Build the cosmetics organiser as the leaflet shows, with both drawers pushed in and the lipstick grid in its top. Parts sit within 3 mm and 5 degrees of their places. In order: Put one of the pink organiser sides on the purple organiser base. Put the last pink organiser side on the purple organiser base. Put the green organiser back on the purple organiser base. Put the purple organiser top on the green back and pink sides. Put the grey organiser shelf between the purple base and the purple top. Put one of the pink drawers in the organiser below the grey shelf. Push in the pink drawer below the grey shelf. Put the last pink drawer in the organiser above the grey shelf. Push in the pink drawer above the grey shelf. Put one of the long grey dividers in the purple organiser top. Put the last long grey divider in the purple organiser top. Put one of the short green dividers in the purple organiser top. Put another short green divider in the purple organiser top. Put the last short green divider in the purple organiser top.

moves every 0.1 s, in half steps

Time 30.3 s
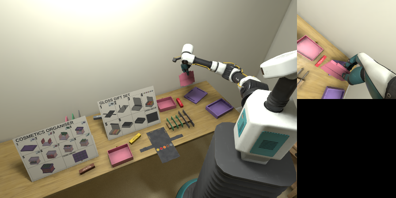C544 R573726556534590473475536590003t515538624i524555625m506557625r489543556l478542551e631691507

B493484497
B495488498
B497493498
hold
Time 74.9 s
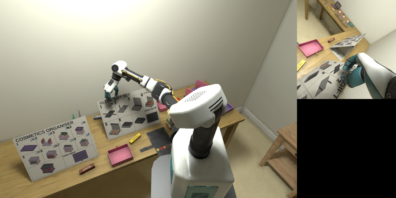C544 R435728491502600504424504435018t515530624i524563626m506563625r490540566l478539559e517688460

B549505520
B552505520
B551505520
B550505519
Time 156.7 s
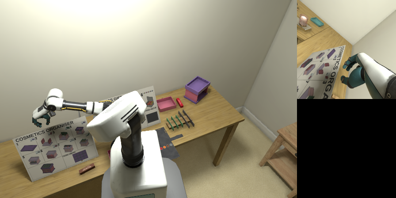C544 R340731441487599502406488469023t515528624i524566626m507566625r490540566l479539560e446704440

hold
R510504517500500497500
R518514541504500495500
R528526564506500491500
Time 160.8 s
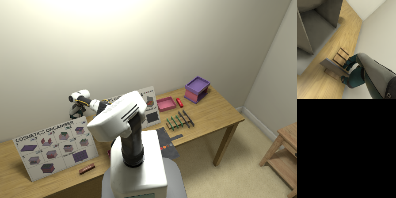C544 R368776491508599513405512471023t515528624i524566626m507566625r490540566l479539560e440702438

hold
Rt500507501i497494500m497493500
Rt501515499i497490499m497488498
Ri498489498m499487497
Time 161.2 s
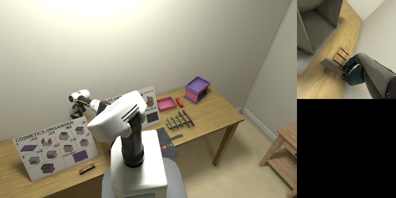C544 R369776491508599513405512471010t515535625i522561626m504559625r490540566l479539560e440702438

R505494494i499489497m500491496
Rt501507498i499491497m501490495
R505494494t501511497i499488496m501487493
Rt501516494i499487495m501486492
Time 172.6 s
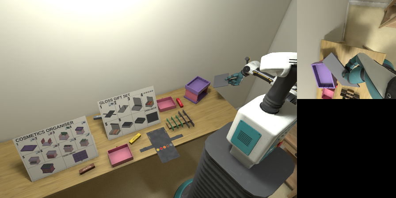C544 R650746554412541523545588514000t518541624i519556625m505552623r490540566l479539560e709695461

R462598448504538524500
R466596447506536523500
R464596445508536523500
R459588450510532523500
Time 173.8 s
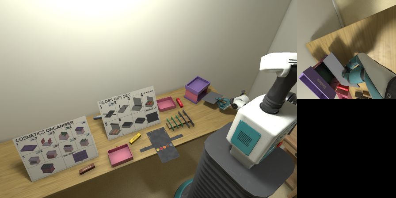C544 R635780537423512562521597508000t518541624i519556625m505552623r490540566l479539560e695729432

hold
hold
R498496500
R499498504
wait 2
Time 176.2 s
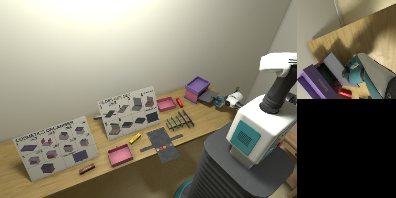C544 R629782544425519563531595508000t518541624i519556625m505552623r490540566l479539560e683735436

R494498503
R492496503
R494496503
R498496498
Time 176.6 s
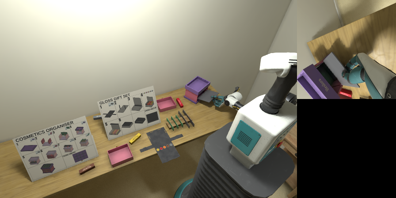C544 R629782545425519563531595508000t518541624i519556625m505552623r490540566l479539560e682735436

hold
hold
hold
hold
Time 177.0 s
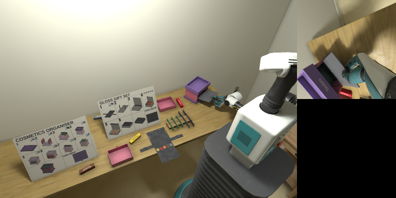C544 R628782545425519563531595508000t518541624i519556625m505552623r490540566l479539560e682735436

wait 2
R500496498
R498494500
R498492500
R496492501
R498498498502500502500
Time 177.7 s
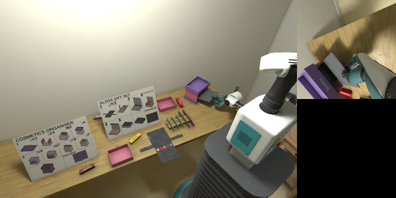C544 R628781545425520563531595508000t518541624i519556625m505552623r490540566l479539560e682735436

R498502498505500503500
R500508498505500505500
R500508498507500505500
R500510500507500505500
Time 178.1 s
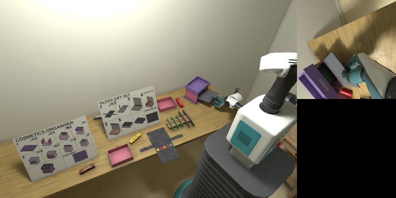C544 R628783545424515563529595512000t518541624i519556625m505552623r490540566l479539560e682735435

R498510500507500507500
R496510501507500507500
R496508499507500507500
R496508501507500507500
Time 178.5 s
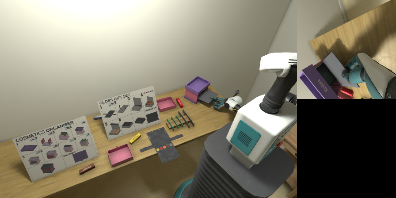C544 R628785545423509564525596516000t518541624i519556625m505552623r490540566l479539560e680736435

R494508501507500505500
R492506503505500505500
R493504505503500506500
R493504505503500504500
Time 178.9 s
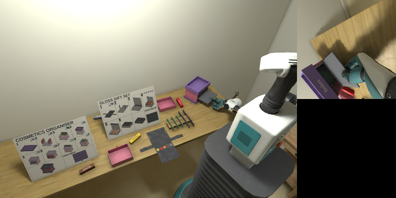C544 R627787546423502564520596520000t518541624i519556625m505552623r490540566l479539560e678737435

R492502503503500504500
R494498501502500502500
hold
hold
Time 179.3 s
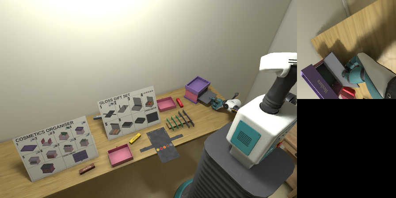C544 R626787547423500564519596522000t518541624i519556625m505552623r490540566l479539560e677737435

hold
R487498508
R477500520502498502500
R465500533
R460498538
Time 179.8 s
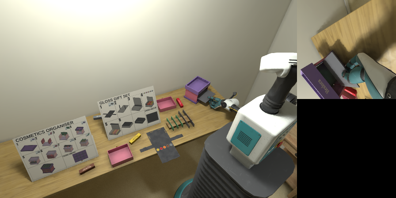C544 R623787549423499563518596523000t518541624i519556625m505552623r490540566l479539560e673737439

R454496539
R454496539
R454496539
R458496536
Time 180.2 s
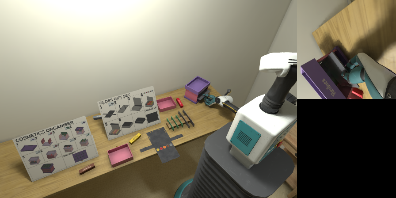C544 R614787559423499563517596523000t518541624i519556625m505552623r490540566l479539560e661737447

R466496528
R476496516
R489496506
hold
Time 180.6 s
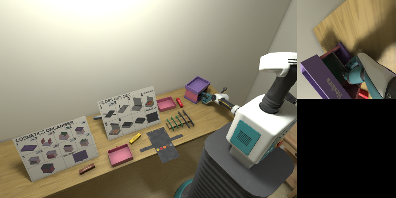C544 R609787564423499563518596523000t518541624i519556625m505552623r490540566l479539560e655735452

hold
Rt497502499i501495498m500498499
R498498498t499501500i500498500m500499500
Rt500499500i500501500m500501500
Rt500499499i499503500m500503500
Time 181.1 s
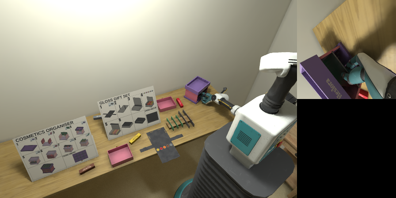C544 R609788564423499563518596523001t518538624i520556625m505552623r490540566l479539560e655735452

Rt500497499i499505500m500505500
Rt498488500i501513500m500513501
Rt497488501i502509501m501516502
Rt498492500i503505500m501517502
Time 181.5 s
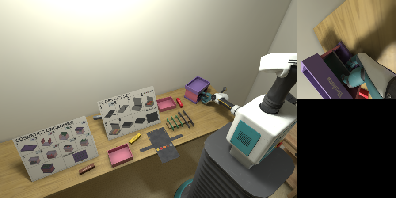C544 R608787564423499563518596523019t517529624i520567625m505559623r490540566l479539560e655735452

Rt498498500i503500500m502517503
R500506500m502516503
Rm502516503
Ri501500500
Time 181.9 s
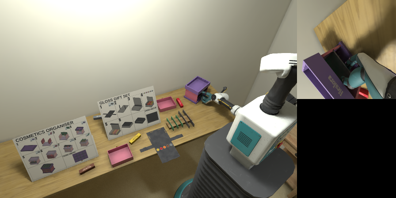C544 R608786564423500564518596522025t515527624i523567625m507565624r490540566l479539560e655735452

Rm501515502
hold
R504510497
R516510485t500499500m501515502
R533508470
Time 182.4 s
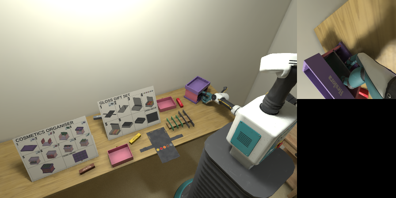C544 R609786564423500564518596522026t515527624i524567625m507568625r490540566l479539560e656735451

R549502455502496498500m500512502
R556484451503494493500m499508501
R552442473507486483500m499495500
R544404496511478470500m499489499
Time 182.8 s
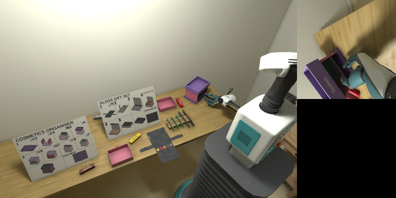C544 R619785556421503561521595523033t515526624i524567625m507580627r490540566l479539560e671736443

R539384513513472459500m500489499
R539388515512470453500
R543398515513470449500m500497499
R546414510513470447500
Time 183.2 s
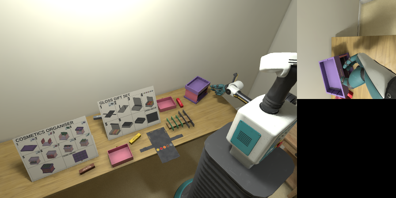C544 R627764557414523546542583537027t515526624i524567625m507568626r490540566l479539560e685728449

R550434507513470447500
R552450507511470445500
R556466506509470446500
R558478508507470448500
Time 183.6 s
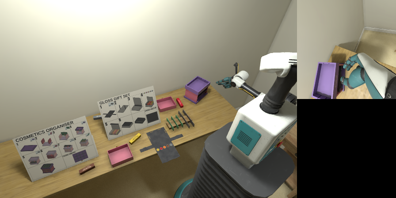C544 R640753559422555530561556556026t515526624i524567625m506567625r490540566l479539560e694719455

R563486509505470446500
R563494509503472447500
R564502507501472447500
R564512505500476451500
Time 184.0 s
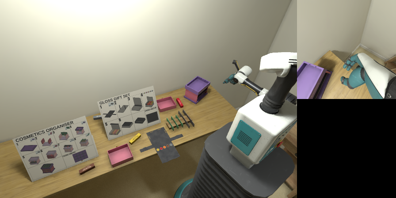C544 R653752560440578518565533569026t515526624i524567625m506567625r490540566l479539560e696715458

R551516503499482462500
R537516502499488474500
R518508499500494486500
hold
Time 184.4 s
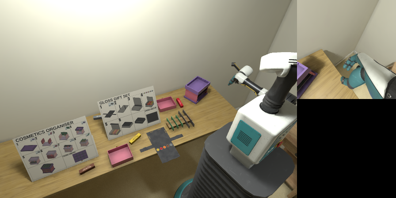C544 R664757561460591511562518576026t515526624i524567625m506567625r490540566l479539560e695715459

R500496498
hold
hold
B500500502
B500499510
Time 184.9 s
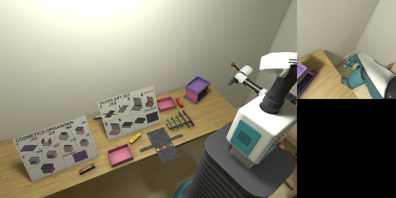C544 R663756561460591511562518576026t515526624i524567625m506567625r490540566l479539560e695715459

B500499521
B499499532
B499498542
B499497552
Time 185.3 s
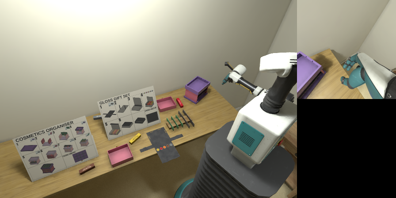C544 R649756565459591508555518581026t515526624i524567625m506567625r490540566l479539560e689715466

B499496560
B499496566
B499496573
B498496577
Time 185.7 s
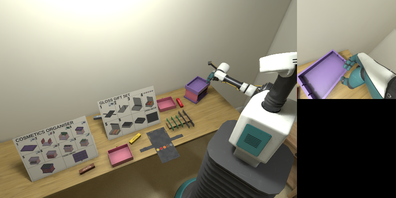C544 R616757569458591500539518590026t515526624i524567625m506567625r490540566l479539560e673715479

B498496581
B499496581
B499496581
B499496579
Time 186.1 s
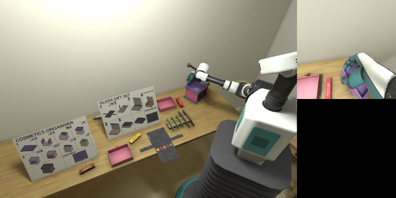C544 R579756565459591491519518597026t515526624i524567625m506567625r490540566l479539560e651715491

B499496575
B499496569
B498497564
B499497555
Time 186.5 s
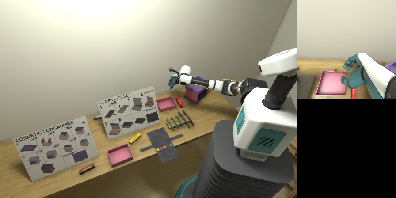C544 R542757554463591482498518598026t515526624i524567625m506567625r490540566l479539560e630715497

B499497545
B499498536
B499499526
B500499514
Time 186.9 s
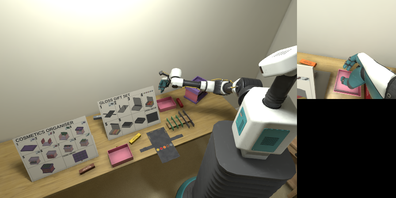C544 R523757544465591478485518597026t515526624i524567625m506567625r490540566l479539560e618715498

hold
hold
hold
hold
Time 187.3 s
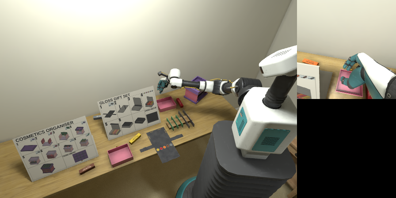C544 R520757542465591477484518597026t515526624i524567625m506567625r490540566l479539560e617715499

hold
hold
R510514510505496494500
R520534524513492487500
R530556537519488479500
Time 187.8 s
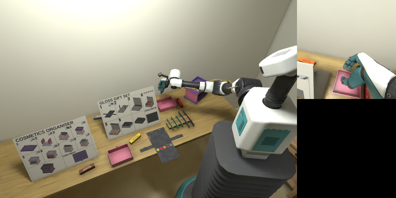C544 R522760545470593480482515597026t515526624i524567625m506567625r490540566l479539560e617716498

R539570544524484473500
R545574549525482469500
R546568548525482469500
R538552536520486475500
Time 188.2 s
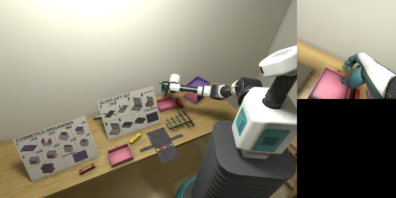C544 R532775556491599493472504596026t515526624i524567625m506567625r490540566l479539560e613721493

R525536523515490481500
R512516510
hold
hold
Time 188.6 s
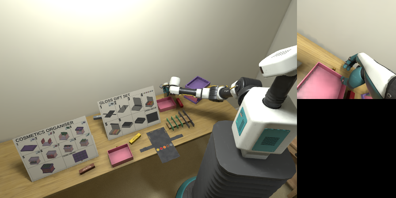C544 R535780559500600499468501595026t515526624i524567625m506567625r490540566l479539560e611722491

hold
hold
R498512499501498498500t500504500i500496500m500495500
R497530497
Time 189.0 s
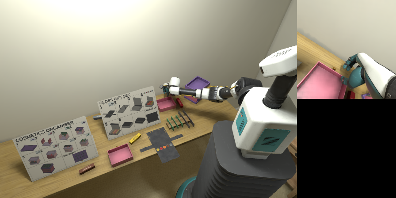C544 R535781559500600500467500595025t515527624i524566625m506566625r490540566l479539560e610723490

R495544496502498501500t500504500i500496500
R497548497t501508498i499496499m500496499r500500499l500500499
R500544497t500501500i500499500m500500501r500500501l500499500
R501532496t501507498i499496499m500496499r500500499l500500499
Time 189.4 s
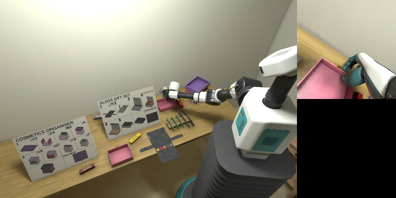C544 R534791559500600500467500594013t516534623i523562625m506561625r490540566l479539559e605725486

R501516496t499497501i500501500m500502500r500500501l500500501
Ri500502501
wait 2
Rl500500499
hold
R503494500
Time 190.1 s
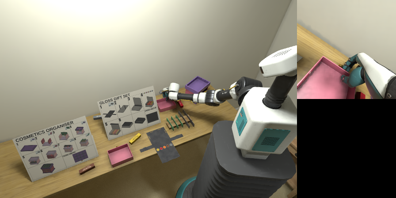C544 R534794559500600500467500594017t515531624i523563626m506563625r490540567l478539560e604726485

hold
hold
hold
Rt502512499i497489498m498488497
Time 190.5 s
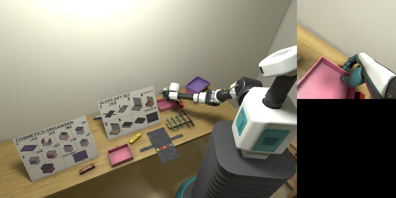C544 R535794559500600500467500594018t515531624i523563626m506563625r490540567l478539559e604726485

hold
Rt501510499i498489497m499490497
Rt500506499i500494498m500494498
Rt500509498i500491497m500491497
Rt501513496i499488495m500489496
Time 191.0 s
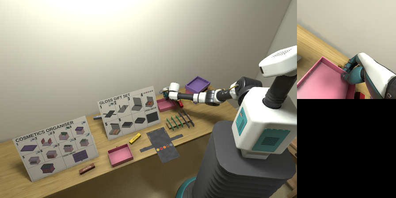C544 R535794559500600500467500594000t516539625i521552624m504552623r490540567l478539559e604725485

Rt501517494i499486494m501488494
Rt502522492i499486493m502488493
Rt502526488m501488491
Rt502530485m500490492
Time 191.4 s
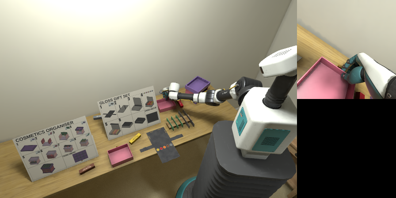C544 R535794559500600500467500594000t517537625i526549623m502549622r490540567l478539559e604725485

hold
hold
R501492498494500498500
R501486498487500494500
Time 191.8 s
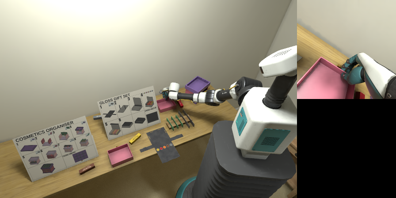C544 R535794559500600500467500594000t517538624i527550623m506550622r490540567l478539559e604725486

R500478503481500492500
R500472503475500490500
R497458503473500491500
R497448500473500491500t497508498i497499500m498499501
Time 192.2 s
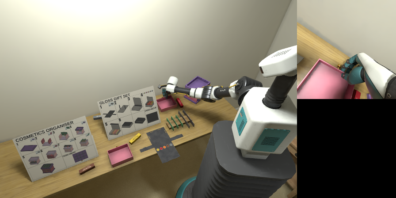C544 R535790559506599484468517593000t517538625i527549623m506551621r490540567l478539559e598719490

R500452500481500492500t497513496i497499499
R503464500487498494500t497517495i497497498m498498501
R503478497493498497500t499521493i496495497m499497499
R503488497496500499500t500524491i496493496m499495497
